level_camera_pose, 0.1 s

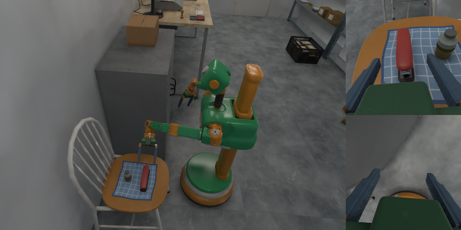R 136 1105 1348, -26 97 2, 87 22 45, 80. L -109 1056 751, -4 50 -86, -100 0 5, 80. Camera 1592, 3 67 74, 100 -4 0
R534776587474597502587522545080 L473764438496550414400500505080

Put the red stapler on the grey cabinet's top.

L472770429496551414400500505080
